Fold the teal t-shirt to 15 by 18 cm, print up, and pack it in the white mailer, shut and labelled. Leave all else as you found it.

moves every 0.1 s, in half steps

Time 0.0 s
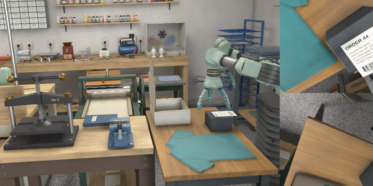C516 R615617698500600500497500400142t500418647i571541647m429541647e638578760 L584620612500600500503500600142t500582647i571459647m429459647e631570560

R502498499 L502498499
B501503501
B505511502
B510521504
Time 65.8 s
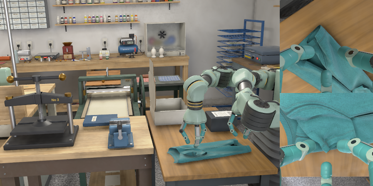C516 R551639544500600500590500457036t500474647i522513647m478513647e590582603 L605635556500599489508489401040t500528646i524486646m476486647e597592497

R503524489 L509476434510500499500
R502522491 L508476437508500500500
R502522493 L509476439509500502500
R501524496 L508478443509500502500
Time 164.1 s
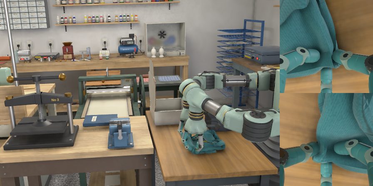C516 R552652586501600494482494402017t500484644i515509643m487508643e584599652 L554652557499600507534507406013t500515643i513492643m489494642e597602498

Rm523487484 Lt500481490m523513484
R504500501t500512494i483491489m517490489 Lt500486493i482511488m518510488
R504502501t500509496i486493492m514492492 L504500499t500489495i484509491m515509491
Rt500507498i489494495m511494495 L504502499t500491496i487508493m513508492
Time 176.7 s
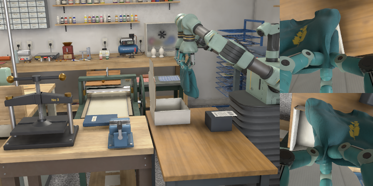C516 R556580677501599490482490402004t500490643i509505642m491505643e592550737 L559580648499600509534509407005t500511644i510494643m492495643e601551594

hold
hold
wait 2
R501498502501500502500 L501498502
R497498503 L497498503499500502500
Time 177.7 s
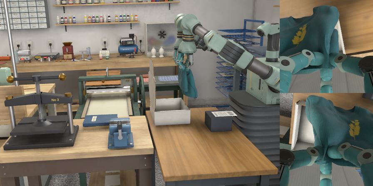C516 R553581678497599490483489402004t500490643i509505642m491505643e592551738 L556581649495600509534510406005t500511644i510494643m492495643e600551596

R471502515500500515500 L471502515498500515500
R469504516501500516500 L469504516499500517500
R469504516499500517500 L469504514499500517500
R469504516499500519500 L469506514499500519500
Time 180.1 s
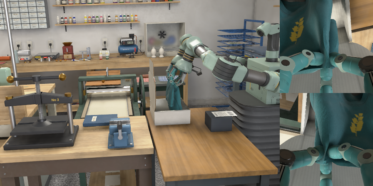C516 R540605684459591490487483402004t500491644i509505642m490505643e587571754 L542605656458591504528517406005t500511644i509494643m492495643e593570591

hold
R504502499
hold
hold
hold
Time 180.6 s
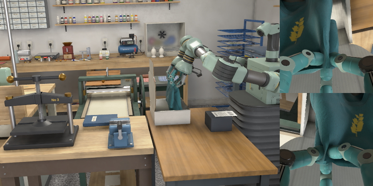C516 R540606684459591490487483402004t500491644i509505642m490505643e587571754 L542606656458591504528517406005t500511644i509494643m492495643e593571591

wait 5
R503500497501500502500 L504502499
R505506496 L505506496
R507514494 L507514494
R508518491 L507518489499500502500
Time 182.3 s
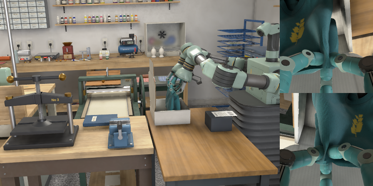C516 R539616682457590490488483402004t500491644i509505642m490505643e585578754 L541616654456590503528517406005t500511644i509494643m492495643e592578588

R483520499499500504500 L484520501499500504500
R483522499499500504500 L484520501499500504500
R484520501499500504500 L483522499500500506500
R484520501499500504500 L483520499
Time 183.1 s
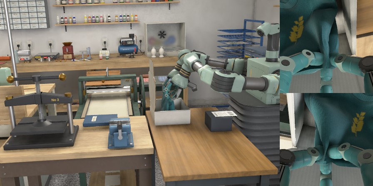C516 R532624682452587489488482402004t500491644i509505642m490505643e584584754 L535624654452587502527518405005t500511644i509494643m492495643e590584589

R483522499501500504500 L482520501499500504500
R481520499499500504500 L482520501
R481520499499500504500 L482520501501500504500
R482520501499500504500 L482520501499500504500
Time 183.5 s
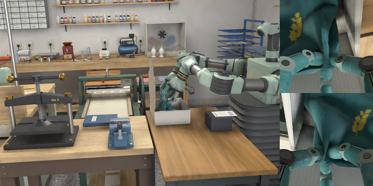C516 R528628682450586489489481402004t500491644i509505642m490505643e583588753 L531628654450586502527518405005t500511644i509494643m492495643e590587590

R484520501501500504500 L484520501499500504500
R484520501501500504500 L484520501499500504500
R483518499501500504500 L484518501
R485516498501502504500 L484518501499500504500
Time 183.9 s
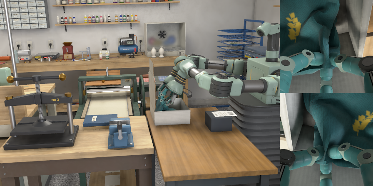C516 R525632683449585490489482402004t500491644i509505642m490505643e583590753 L527632655448585502526518405005t500511644i509494643m492495643e589590591

R485518498501502504500 L485518500
R485518498 L484518501499500504500
R483518499499500504500 L484518501
R483516499 L484518501499500504500
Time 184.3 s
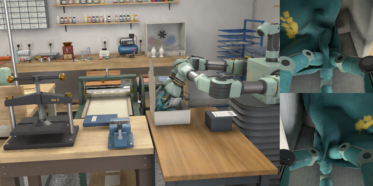C516 R522636682447584490489482402004t500491644i509505642m490505643e582593752 L524636655447585501526518405005t500511644i509494643m492495643e589593592

R485514500499500504500 L485516500
R489512499 L487512500
R494508500 L494508500501498502500
R496504499501500502500 L496504499
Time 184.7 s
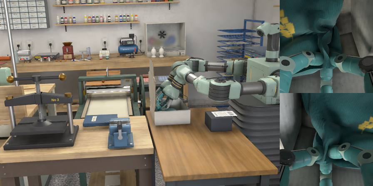C516 R520638682446584490489481402004t500491644i509505642m490505643e582595751 L522638655445584501526518405005t500511644i509494643m492495643e588595593

R498502499
hold
L502498499
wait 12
R504492499 L504492499
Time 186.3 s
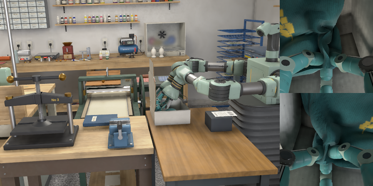C516 R519639682446583490489481402004t500491644i509505642m490505643e582596751 L521638655445584501527518405005t500511644i509494643m492495643e588596593

R508486500499500498500 L508486498
R512476498 L512476498499500498500
R515466500501500496500 L516468497501502498500
R518458499501500496500 L518460499501502496500
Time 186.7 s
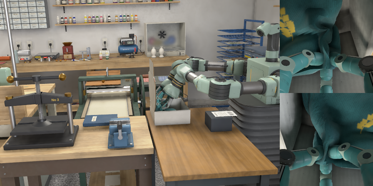C516 R520636682447584490489481402004t500491644i509505642m490505643e582594751 L523636655446584501527518405005t500511644i509494643m492495643e588594593

R521454500500498494500 L522454497503502495500
R525450499500498494500 L524450497502500493500
R523448501500500494500t500521486 L524448497502500493500
R525450501500500494500 L525450499500500494500
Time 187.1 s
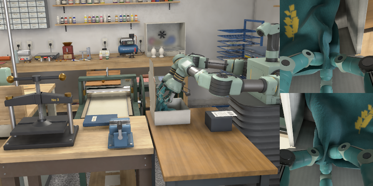C516 R524628682450586490489482402004t500491644i509505642m490505643e582588751 L526628654449586502527518405005t500511644i509494643m492495643e589588592

R525452501498500494500 L525452499500500494500
R527454500498498494500 L527454498500500494500
R527454500500500494500 L527454498500500494500
R530452501500500494500 L529454500502500493500
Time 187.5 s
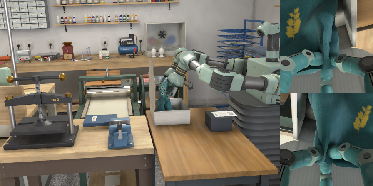C516 R528620683453588489488482402004t500491644i509505642m490505643e583583752 L530620654452588503527518405005t500511644i509494643m492495643e590582591

R530450501502500491500 L531452499502500493500
R532450501500500492500 L533452498502500493500
R532452501502500491500 L533452498500500494500
R532456501500500494500 L534456500500500492500
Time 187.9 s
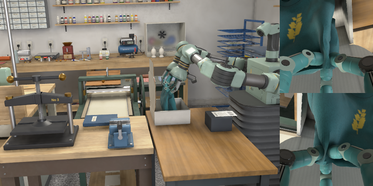C516 R533612683457590490487483402004t500491644i509505642m490505643e585577752 L536613655456590504528518406005t500511644i509494643m492495643e591577591

R532462501502500493500 L532460501500500492500m526515478
R532470501500500494500 L532470501
R530478501500500494500 L529478500500500494500
R530488501500500494500 L529488500500500494500
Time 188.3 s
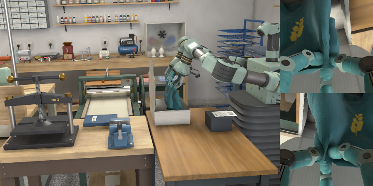C516 R538607683461592490487484402004t500491644i509505642m490505643e586572752 L541607655459591504529516406005t500511644i509494643m492495643e592572591

R528494502500500494500 L527492500500500494500
R528496502500500494500 L527496500500500494500
R528496502500500494500 L527496500
R525496501 L527498500501500496500
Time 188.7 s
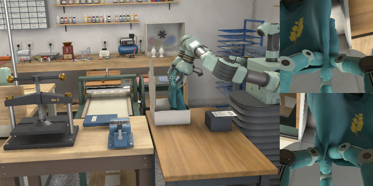C516 R543607684464593490486484402004t500491644i509505642m491505643e586571753 L545607655463593504529515406005t500511644i509494643m492495643e593571591

R523496499501500496500 L525498501501500496500
R519498501501500496500 L519498501501500496500
R515498500 L513498500
L508496500
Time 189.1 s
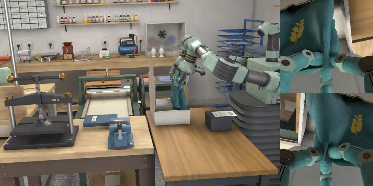C516 R546607684467594491486485402004t500491644i509505642m490505643e587571754 L548607655465594504529515406005t500511644i509494643m492495643e593571590

hold
hold
hold
hold
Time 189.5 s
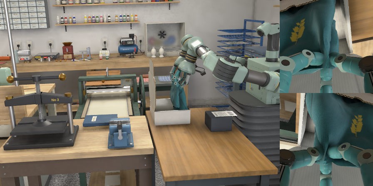C516 R546607684467594491486485402004t500491644i509505642m490505643e587571754 L549607656465594504529515406005t500511644i509494643m492495643e593571590

hold
hold
R504502499 L502502499
R502506499 L502508499
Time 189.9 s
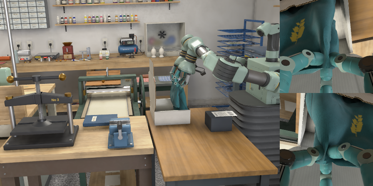C516 R546607684467594491486485402004t500491644i509505642m490505643e587571754 L549607656465594504529515406005t500511644i509494643m492495643e593571590

R502516499501500502500 L501516498
R500522500 L499522498501500502500
R499526498499500502500 L499526496
R499526498499500502500 L498528499
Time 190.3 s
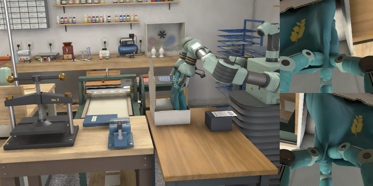C516 R546610684466594491486485402004t500491644i509505642m490505643e586574754 L548610655465593504529515406005t500511644i509494643m492495643e593574589

R499524498499500504500 L497526497499500502500
R498522499 L498522499499500504500
R495522497499500504500 L495520497
R493522498499500504500 L493522498499500504500
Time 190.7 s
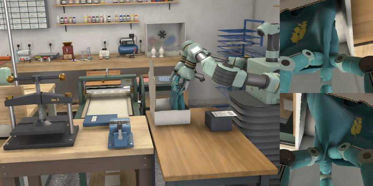C516 R545615684464593490486484402004t500491644i509505642m490505643e586577755 L547615655463593504529516406005t500511644i509494643m492495643e592577589

R491522497499500504500 L491522497499500504500
R491522498499500504500 L491522498500500506500
R489520499499500504500 L489520499
R489518497500500506500 L489520499502500506500
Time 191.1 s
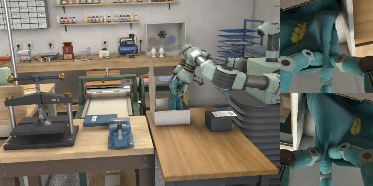C516 R543619683462592490487483402004t500491644i509505642m491505643e585580755 L545619655460592504529516406005t500511644i509494643m492495643e591580588

R487518498500500506500 L489518497500500506500
R487518498500500506500 L487518498500500506500
R485518498500500506500 L485518498500500506500
R483518499500500506500 L483518499500500506500
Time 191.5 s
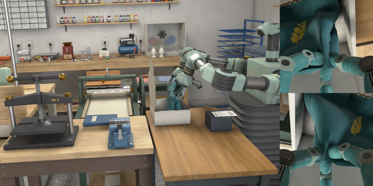C516 R540623683459590489487483402004t500491644i509505642m490505643e584583755 L542623655458590504528517406005t500511644i509494643m492495643e591583588

R481518499500500506500 L480516498500500506500
R479516498500500506500 L480516498500500506500
R479516498500500506500 L479516498500500506500
R479516498500500506500 L479516500500500506500
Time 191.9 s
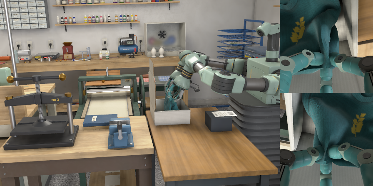C516 R536626683455589489488482402004t500491644i509505642m490505643e584586755 L538626654454589503527518405005t500511644i509494643m492495643e590586588

R481516499500500506500 L479516500500500506500
R479514500500500506500 L479516500
R479514500 L479516500499500504500
R477514499502500506500 L479514500499500504500
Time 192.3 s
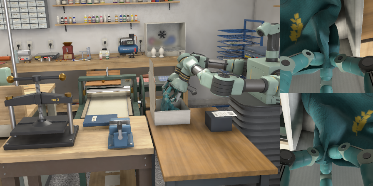C516 R532629683453587489488482402004t500491644i509505642m490505643e583589754 L534629654452588503527518405005t500511644i509494643m492495643e590589589

R477514499 L477514501498500507500
R479514500500500506500 L477512501
R479514500 L477514501499500504500
R479514500499500504500 L479514500499500504500
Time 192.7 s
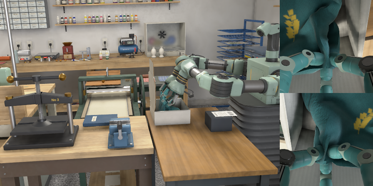C516 R528632683450586489489481402004t500491644i509505642m490505643e583591753 L530632654450586502527518405005t500511644i509494643m492495643e589591590

R479514498501500504500 L480514502
R479514498502500506500 L479514500499498504500
R479516498 L477516501499498504500
R477516501501500504500 L477518501499498504500
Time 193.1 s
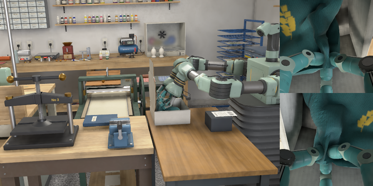C516 R523635682448585490489482402004t500491644i509505642m490505643e582594752 L526635655448585501527518405005t500511644i509494643m492495643e589593592

R479516500501502504500 L479516500499500504500
R481514499499502504500 L481514499499500504500
R485510498 L485508500
R491506498 L490506501
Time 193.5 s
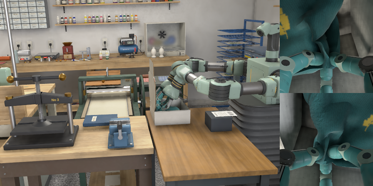C516 R520638682447584490489481402004t500491644i509505642m490505643e582596751 L522638655446584501527518405005t500511644i509494643m492495643e588596593

R496502499501500502500 L496502499501500502500
hold
hold
hold
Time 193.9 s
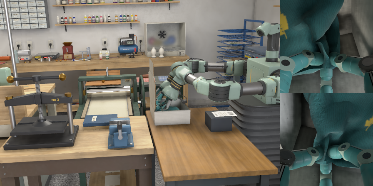C516 R519639682446584490489482402004t500491644i509505642m490505643e582597751 L521639655445584501526518405005t500511644i509494643m492495643e588596593

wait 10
R504496499t500515491i480489487m522488485 Lt500484490i480512486m520512485
Rt500502498i494497497m507497496 Lt500497498i494504497m506503497
Rt500491502i506504503m494504502 Lt500507502i506497503m493496503
Rt500490503i508506504m492506503 Lt500509503i508495504m491495503
Rt500490503i509506504m492506503 L502496499t500508503i508495504m491494503
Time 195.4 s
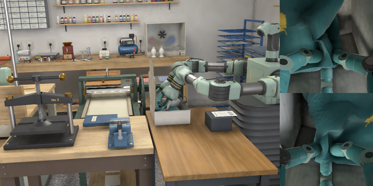C516 R519639682446584490489482402020t500482646i515509646m485509646e582597751 L521639655445584501526518405020t500519646i515491646m485492646e588596593

Rt500496501i505503502m496503501 Lt500504501i505497502m495497502
R502496499i501501500m499501500 L502494501t500501500i501499500m499499500
R502494499t500501500 L504494501t500499500
R504492499i500499500 L504492501t500499500
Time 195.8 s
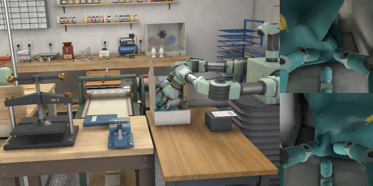C516 R519638682446584490489482402025t500479647i517510646m482510647e582596751 L521638655445584501526518405025t500520647i518490647m483490646e588596594

R504492499 L504492499
R504490499 L504490499
R504490499 L504490499
R504488499 L504488499
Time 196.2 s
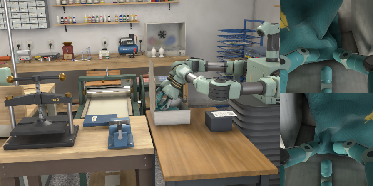C516 R519637682446584490489482402025t500480647i518510647m482510647e582596751 L521637655445584501526518405024t500520647i517490647m483490646e588595594

R504488499 L504486499
R506484498499498498500 L506482498
R506478500 L506478498
R507472502501500498500 L508472498499500498500
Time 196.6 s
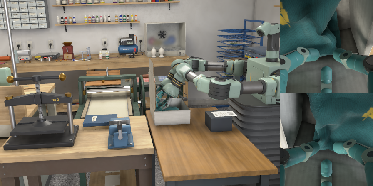C516 R520635682447584490489481402025t500480647i518510647m482510647e582594751 L522635655445584501526518405024t500520647i517490647m483490646e588594593

R507464504501500498500 L509466495
R509460503501500496500 L511462495501500496500
R510458505501500496500 L510458493501500496500
R511458507501500496500 L512458492500498494500
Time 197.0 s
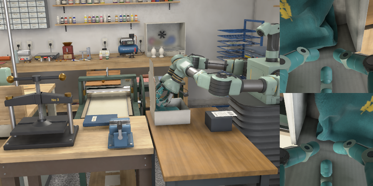C516 R521629683449585491489482402025t500480647i518510647m482510647e582590751 L523629654447585501527518405024t500520647i517490647m483490646e589590593

R511462509500500494500 L512460492500500494500
R514464511500500492500 L516464491500500494500
R517466514500500492500 L517466488502500491500
R521466521501500489500 L523468485501500489500
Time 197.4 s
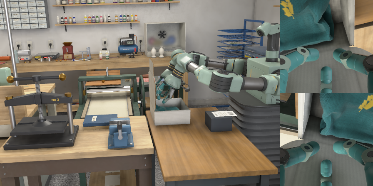C516 R523623685453588490488483402025t500480647i518510647m482510647e583586752 L525623652451587501528517405024t500520647i517490647m483490646e589585592

R525468526500500487500 L528468481502500487500
R529468533500500485500 L533468478502500485500
R532468536500500485500 L536466474502500485500
R536468541499500484500 L539466471503500482500
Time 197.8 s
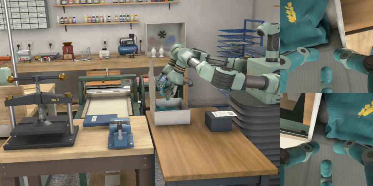C516 R527618691460591491487484402025t500480647i518510647m482510647e585582755 L531618649459591502529516406024t500520647i517490647m483490646e591581589

R537466545501500481500 L541468469503500482500
R540468549500498479500 L545468468502500480500
R540468550500498479500 L544470466502500480500
R540472550500500479500 L545470468502502480500
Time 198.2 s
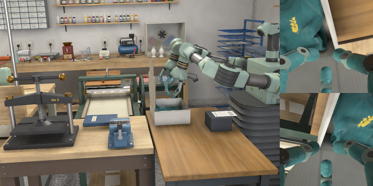C516 R534613700471595490486486402025t500480647i518510647m482510647e588577761 L538613643469595504531514406024t500520647i517490647m483490646e593576585

R538472549500500479500 L544472466502502480500
R537474547501500481500 L545474468502500480500
R537474545501500481500 L540476467502500480500
R534478542501500483500 L537480470503500482500
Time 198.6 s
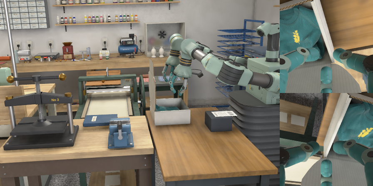C516 R540609708482598490484488402025t500480647i518510647m482510647e592573766 L546609638481598506532512406024t500520647i517490647m483490646e596573580

R531480539500500485500 L536480473503500482500
R527484534500500487500 L530482476502500487500
R523484528500500487500 L526486482501500489500
R519488521 L521490485500500492500
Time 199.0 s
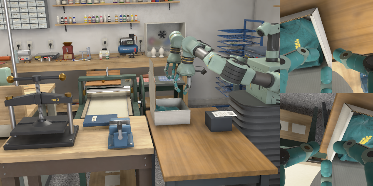C516 R545606714490599490483489402025t500480647i518510647m482510647e595571769 L551606635488599508533511406024t500520647i517490647m483490646e598571577

R512492513500500494500 L515492489500500494500
R508494506
hold
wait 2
R501500498500498500500t500493500i506504500m494503500 L502500501500502500500t500508500i506497500m494496500
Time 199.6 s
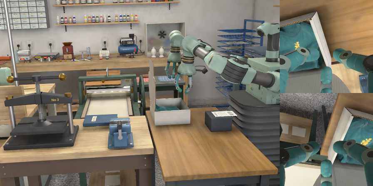C516 R546606716492599491483489402025t500480647i518510647m482510647e596570770 L552606634491599508533510406024t500520647i517490647m483490646e599570576

R498502494t500484500i513508500m487508500 L501502502t500516500i514492500m486492500
R497506489502494499500t500477500i520512500m480511500 L497506505499504498500
R493510483503494497500m484509500 L494510508498506499500
R491516478505490496500 L491516511497510497500
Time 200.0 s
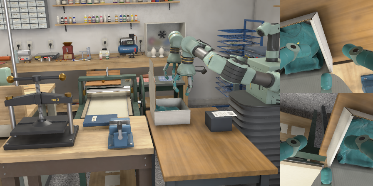C516 R545607714493599491485490402066t500458647i535520647m465520647e595570769 L551607635491599507531510405054t500535647i530482647m470483646e598570578

R488520474505490496500 L489522512497510497500
R485524471506488498500 L488526514497512497500
R484528467506488498500 L486528517495512497500
R483530465505486496500 L487530519495514497500
